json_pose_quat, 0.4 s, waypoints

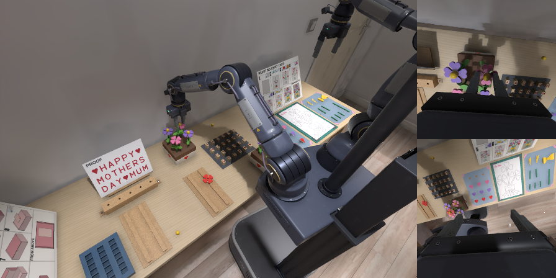R 402 -251 522, 0 0 -100, 0 -100 0, 110. L 591 386 176, 0 0 -100, 20 -98 0, 30. Base. Camera -189 653 924, 60 -34 -73, -45 -89 4
{"right": {"position": [0.402, -0.251, 0.522], "rotation": [0.000, 1.000, 0.000, -0.001], "gripper": 0.110}, "left": {"position": [0.591, 0.386, 0.176], "rotation": [0.001, 0.995, 0.101, 0.000], "gripper": 0.030}, "base": [0.000, 0.000, 0.000]}

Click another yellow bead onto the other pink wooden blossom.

{"right": {"rotation": [0.000, 1.000, 0.000, 0.000]}, "left": {"position": [0.593, 0.382, 0.195], "rotation": [0.001, 0.994, 0.105, -0.002]}}
